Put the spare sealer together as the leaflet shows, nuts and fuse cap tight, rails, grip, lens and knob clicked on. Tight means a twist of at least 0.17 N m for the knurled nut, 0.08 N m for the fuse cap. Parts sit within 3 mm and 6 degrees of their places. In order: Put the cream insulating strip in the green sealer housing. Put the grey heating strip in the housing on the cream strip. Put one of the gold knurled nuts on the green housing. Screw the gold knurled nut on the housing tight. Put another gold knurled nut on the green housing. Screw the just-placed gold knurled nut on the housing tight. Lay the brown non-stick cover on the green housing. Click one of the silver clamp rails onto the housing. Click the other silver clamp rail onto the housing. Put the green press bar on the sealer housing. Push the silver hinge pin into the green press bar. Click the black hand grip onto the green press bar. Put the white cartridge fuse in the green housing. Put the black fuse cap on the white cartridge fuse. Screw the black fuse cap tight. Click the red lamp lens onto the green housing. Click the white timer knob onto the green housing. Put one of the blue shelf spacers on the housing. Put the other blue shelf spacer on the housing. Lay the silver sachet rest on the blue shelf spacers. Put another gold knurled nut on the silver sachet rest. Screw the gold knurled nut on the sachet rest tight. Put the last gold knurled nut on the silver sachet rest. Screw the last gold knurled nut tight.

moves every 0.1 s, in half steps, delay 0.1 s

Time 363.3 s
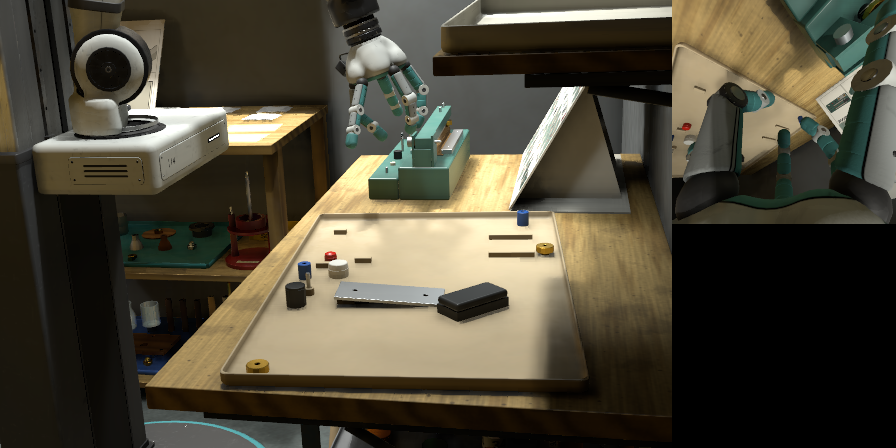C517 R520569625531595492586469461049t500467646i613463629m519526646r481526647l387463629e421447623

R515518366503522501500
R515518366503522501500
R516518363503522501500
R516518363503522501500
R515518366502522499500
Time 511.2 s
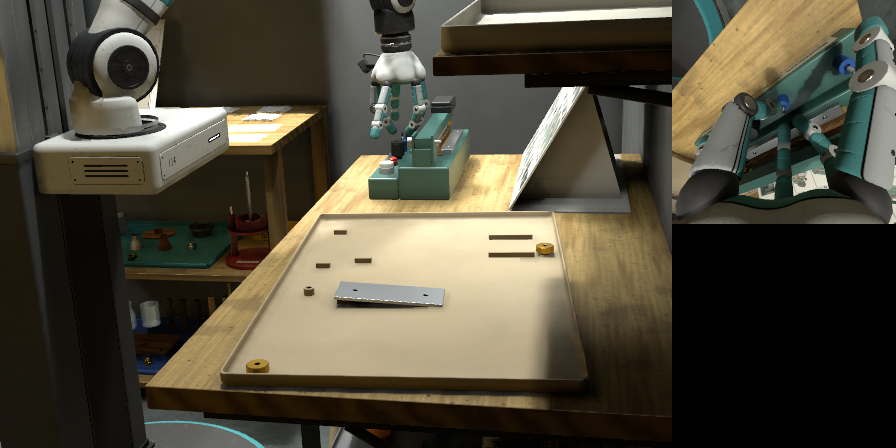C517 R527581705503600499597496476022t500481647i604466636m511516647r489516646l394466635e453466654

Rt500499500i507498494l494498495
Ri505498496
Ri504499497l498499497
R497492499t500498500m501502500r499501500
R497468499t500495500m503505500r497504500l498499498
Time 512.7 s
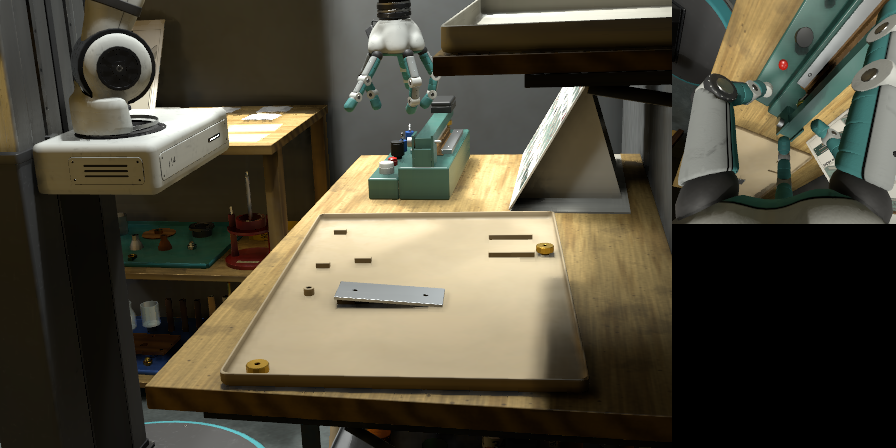C517 R523566660501600500582499442075t500454647i613463629m527537647r474537647l388464630e438452632

R486516370499532503500
R488514369499530503500
R488514369499530503500
R488516369498530501500
R488516369498532501500
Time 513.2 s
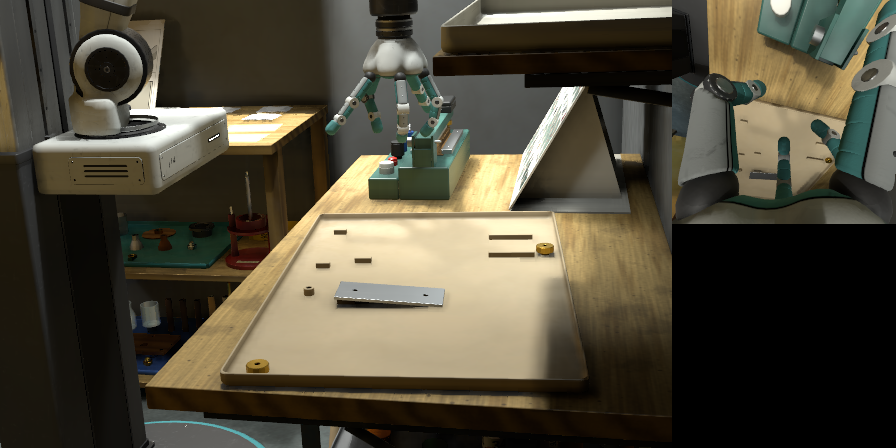C517 R519570629499600501563501423076t500454647i613463629m527537647r473537647l388464630e435451624

R488516369497532503500
R488516369497530503500
R491516371499530503500
R490514369498530501500
R488516369496530501500
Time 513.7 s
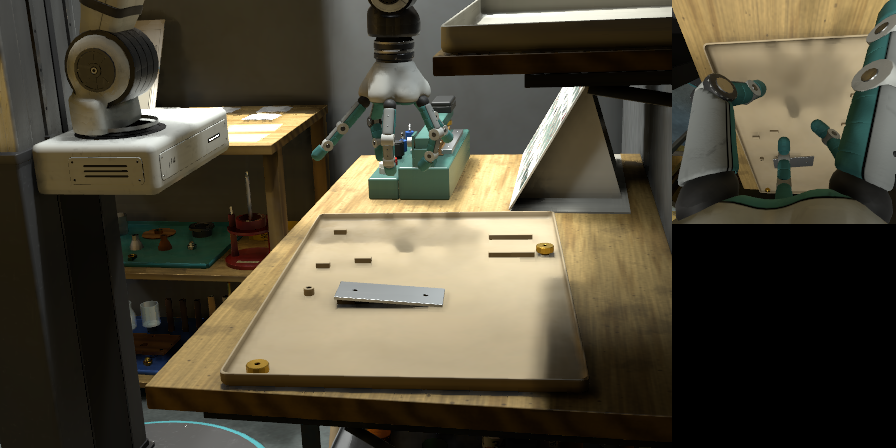C517 R516575593497600502538503407076t500454647i613463629m527537647r473537647l388464630e438452615

R488516369497532503500
R490516369497532503500
R490516369496530501500
R488516369496530501500
R489516371497530503500
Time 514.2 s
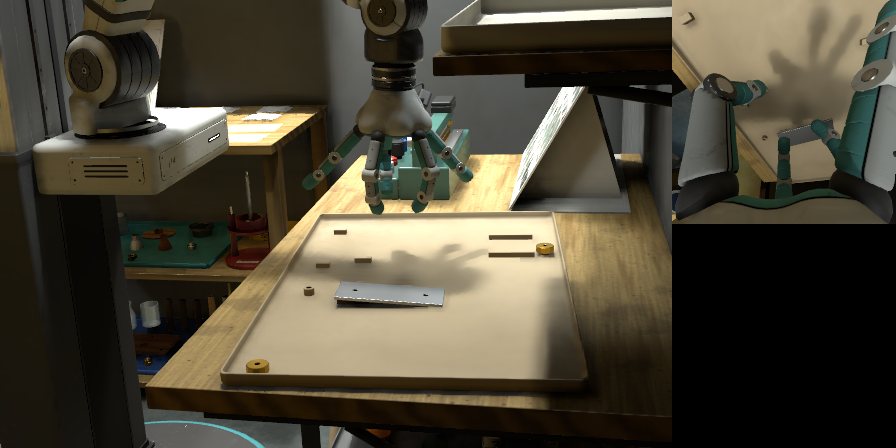C517 R513579558495600502509502400076t500454647i613463629m527537647r473537647l388464630e444457601

R490518373497530503500
R491522381496528501500
R493532415496520501500
R496536452498512501500
R500522478
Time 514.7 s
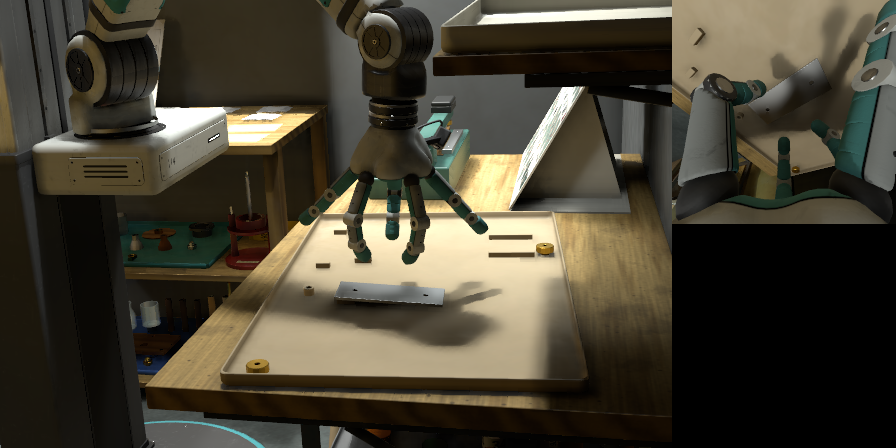C517 R510588528493600502484501401076t500454647i613463629m527537647r473537647l388464630e451468583

hold
hold
hold
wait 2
R499500503
hold
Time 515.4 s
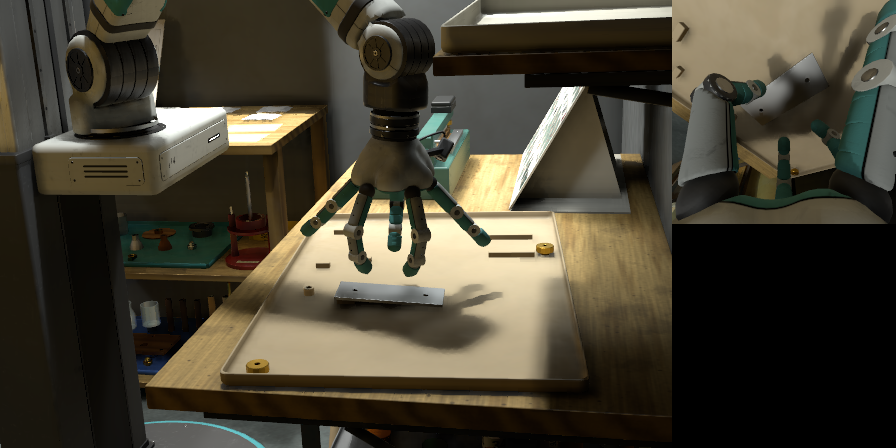C517 R510588527493600502484500401076t500454647i613463629m527537647r473537647l388464630e451469582

hold
R499498503
hold
R498502501
R498518501
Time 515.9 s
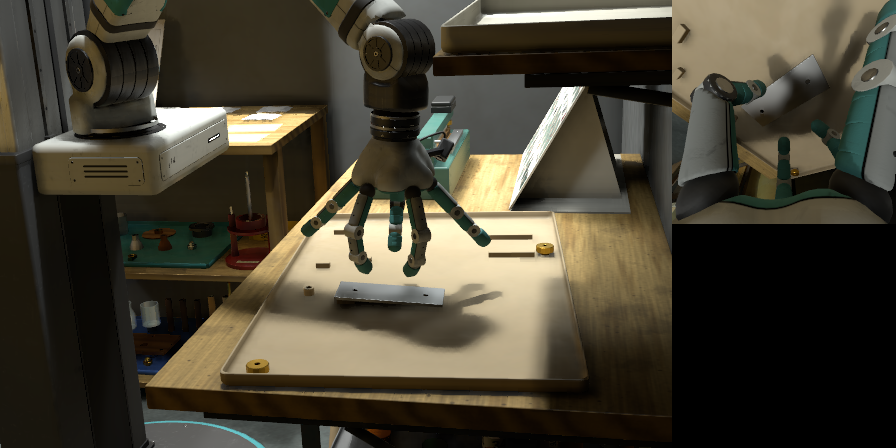C517 R510589527493600502484500401076t500454647i613463629m527537647r473537647l388464630e452469582

R496536501
R496538501
R496532501
R496526501
R496522501
